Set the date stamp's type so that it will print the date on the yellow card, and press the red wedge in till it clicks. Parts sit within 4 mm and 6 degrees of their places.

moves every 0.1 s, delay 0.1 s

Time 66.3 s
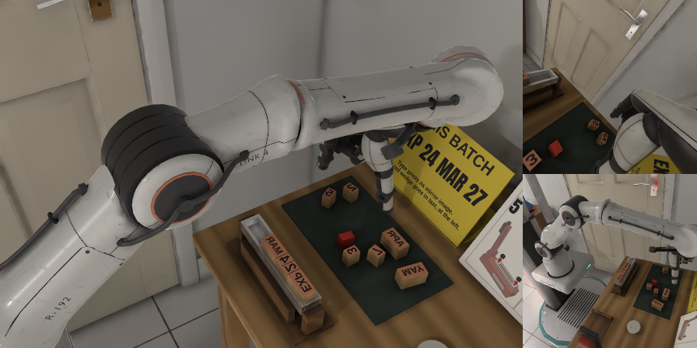C545 R542681426500600499433501574083t521493678i522633681m509562604r485557592l469556583e480604356

Ri500498500m500500496r500501496l501501496
Rt500501500m500500496r500501496l501501497
Rm500500496r500501496l500501497
Rm500500496r499501496l500501497
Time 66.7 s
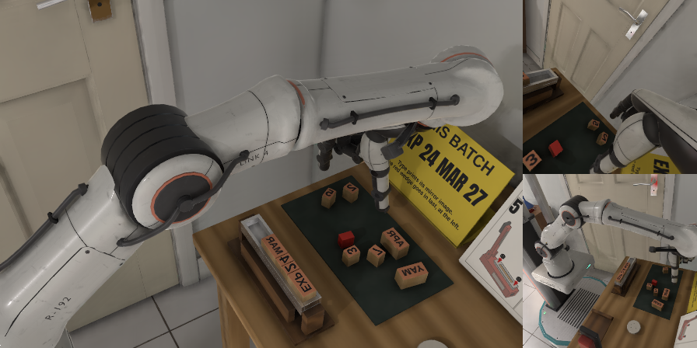C545 R542681426500600499433501574075t522500679i522631681m509562599r485557588l470557578e480604356

Rm500500496r499501496l500501497
Rm500500496r499501496l501501497
Rm500500496r500501497l500501497
Rm500501497r500502498
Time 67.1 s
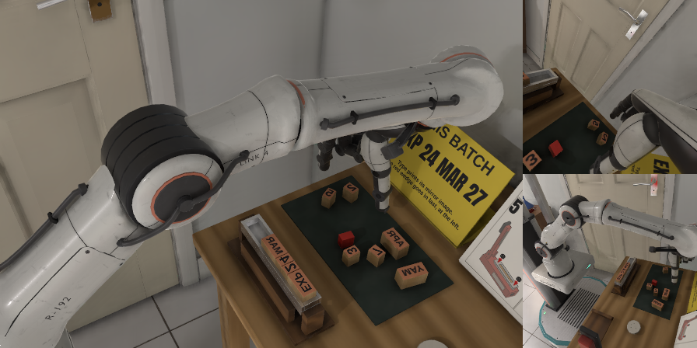C545 R542681426500600499433501574075t522500679i522631681m509562593r484558582l468559574e480604356

Rm500502498r500502498
Rr500502499
Rm500501499r500502499
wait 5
Rt500490497i500509497m500498512r501496510l501497509
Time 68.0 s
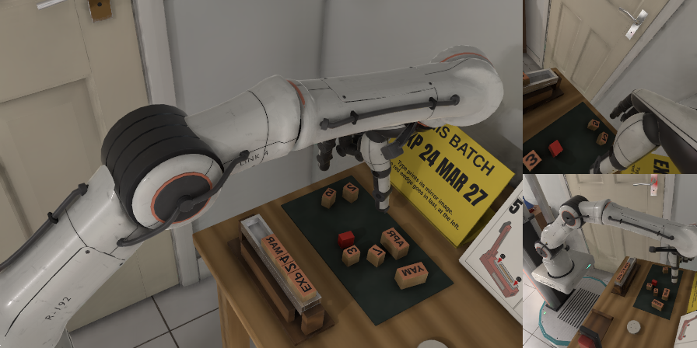C545 R542681426500600499433501574076t522500679i522631681m509564589r485561579l468559572e480604356

R500500499t500494497i500507497m500498517r501496514l501496513
Rl501497511
Rt500499500i500499500m500500506
Rt500506501i500493501m500500498r500500499l501501499
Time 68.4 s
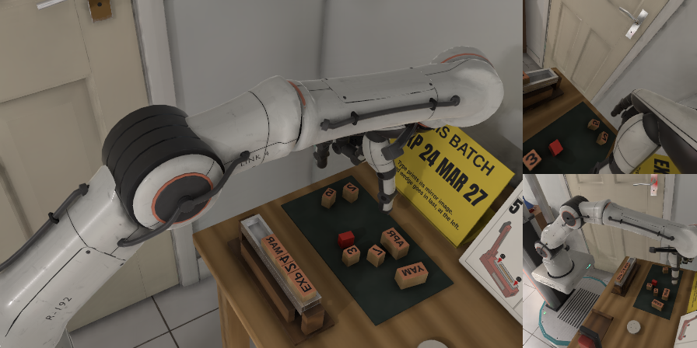C545 R543682426500600499433501574084t522494676i522637678m509562605r486557593l469555584e480604356

Rt500502500i500499500m500499500r500500501l501500500
R500499499t500504500i500497500m500500499r500500499l501500499
Rt500506501i500494501m500500497r500501497l501500497
Rt500499500i499500500m500501501r500500501l501500500
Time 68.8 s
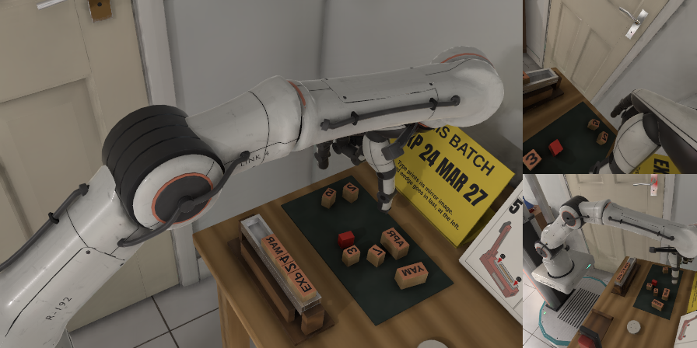C545 R543681426500600499433501574078t522498677i522633678m509562604r486557593l470555584e480604356

Rt500502500i500498500m500500501r500500501
Rt500496499i500503499m500500503r500500503
R499500499t499502499i500500499r500500501l500500501
Rt499500500i500499500
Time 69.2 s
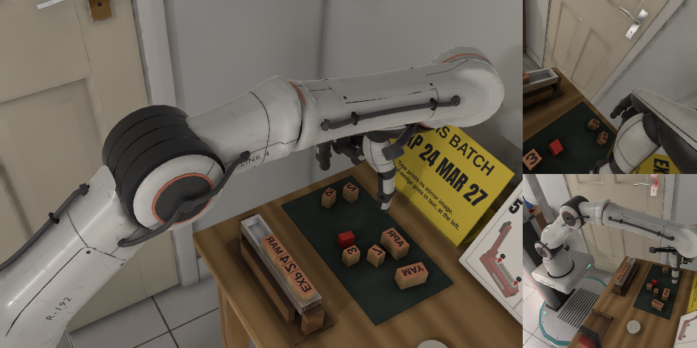C545 R543682426500600499433501574076t522499677i521631678m509562605r486557593l470555584e480604356

Rt500506501i500494501m500500498r500500498l500500498
Rt500501500i500499500m500500501r500499500l501500500
Ri500499500m500500501r500500501l500500501
Rt500501499m500500501l500500501
Rt500499500
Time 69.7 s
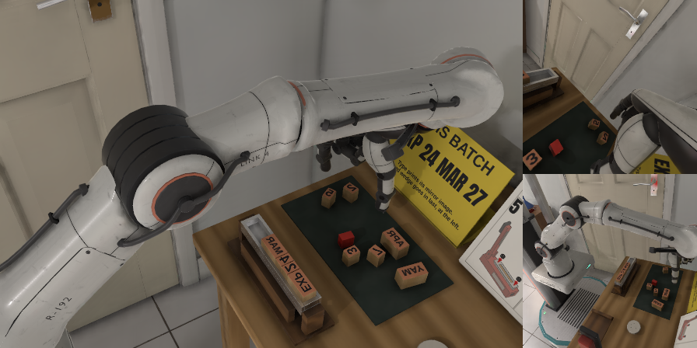C545 R543682426500600499433501574072t521502677i521629678m509562606r486557594l470555585e480604356

Rt500504500i500495500m500500498r500500498l500500498
Rt500504500i500498500m500500499r499500500l501500500
R500499500i500498500m500500501
Rt500501500i500499500m500500501r500500501
Rt500504500i500494500m500500498r500500498l500500498
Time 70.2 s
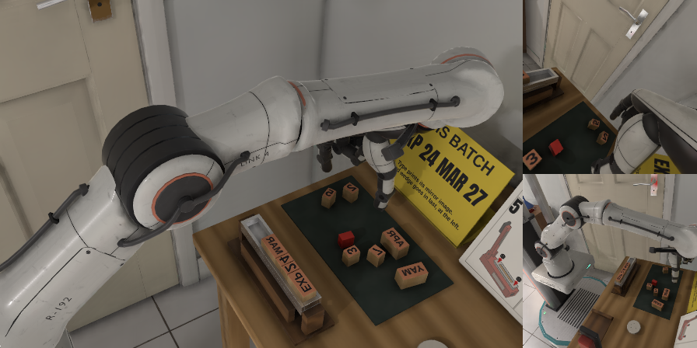C545 R543682426500600499433501574066t521506677i521626678m509562605r485557594l470555584e481605356

R499500499t500501500i500501500m500500499r501500500l500501500
Rt500505500i500497500m500500499r500500499l500500499
Rt500502500i500500499m500500502r500500501l500500501
Rt500503500i500496500m500500501
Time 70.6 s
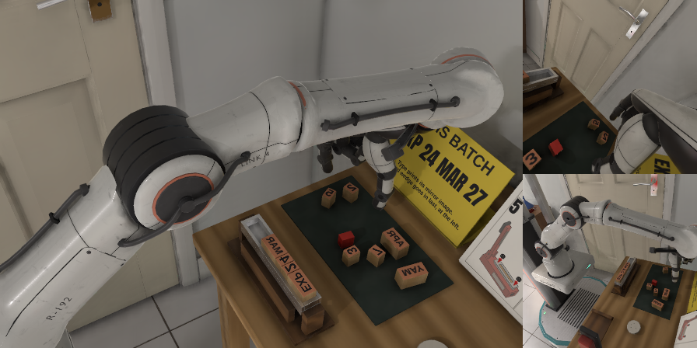C545 R543682426500600499433501574061t522509677i521623678m509562604r486557593l470556584e481605356

Rt500501500i500501500m500500501
R499500499t500499500i500499500
Rt500503500i500495500m500500499r500500499l501500499
R499500499t500501500i500499500m500500501r500500501l501500500
R499500499t500505500i500497500m500500501
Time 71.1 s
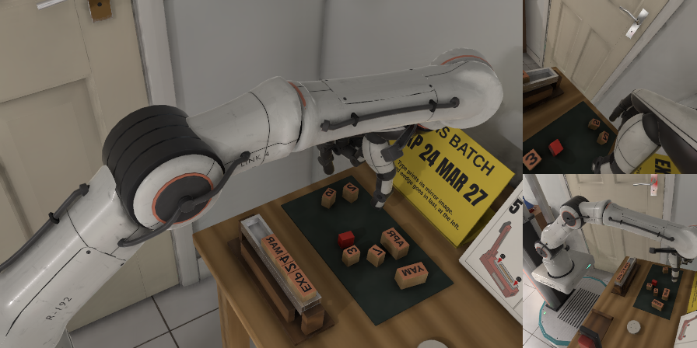C545 R543682426500600499433501574057t522512677i521619678m509562605r486557593l470556584e480604356

R499501499t500504500i500495500m500500501r500500501
R500501499t500504500i500495500
R500501499t500504500i500495500
R500501499t500504500i500496500
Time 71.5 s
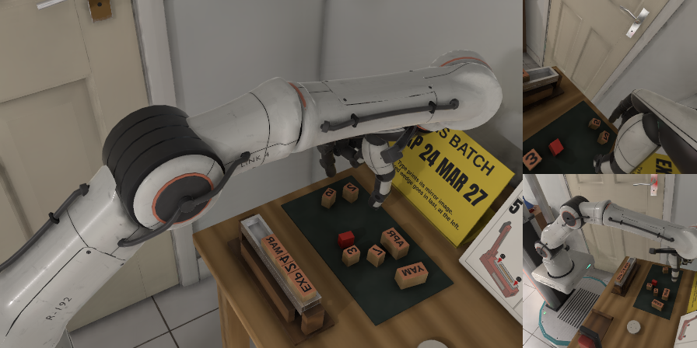C545 R543683426500600499433501574051t522516677i521614678m509562606r486557594l470556584e480605356

Rt500504500i500495500
R499500499t500504500i500495500
R499501499t500504500i500495500
R499501499t500504500i500496500
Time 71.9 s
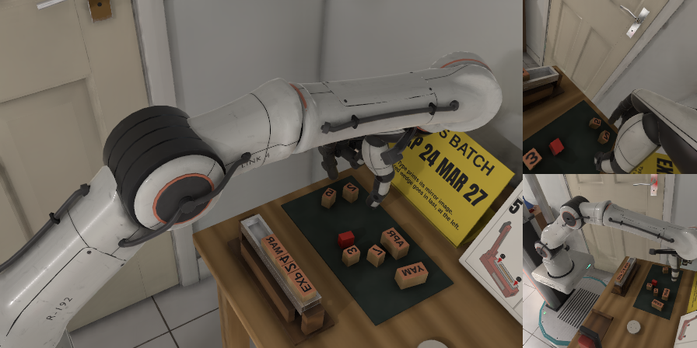C545 R543684426500600499433501574044t522520677i522609678m509562606r486557594l470556584e481605356

R499501499t500508500i500495500
Rt500505500i500495500
R499500499t500505500i500495500
R500500499t500505500i500495500
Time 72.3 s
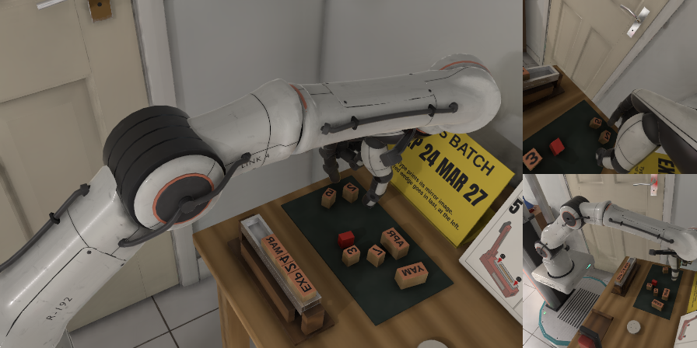C545 R543684426500600499433501574033t522528677i522603678m509562606r486557594l470556584e481605356

R500501500i500495500
Rt500505500i500495500
R499500499t500505500
Rt500505500i499498500
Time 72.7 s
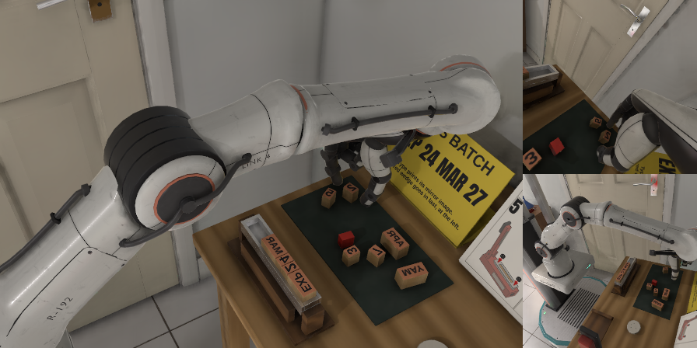C545 R543685426500600499433501574025t522533677i522597678m509562606r486557594l470556584e481605356

Rt500503499i500495499m500500499r500500499
Rt500501500i500499500
Ri500499500
R500500499t500504499i500496499m500500499r500500499l500500499
Rt499504500i499498500m500500501r500500501l500500501
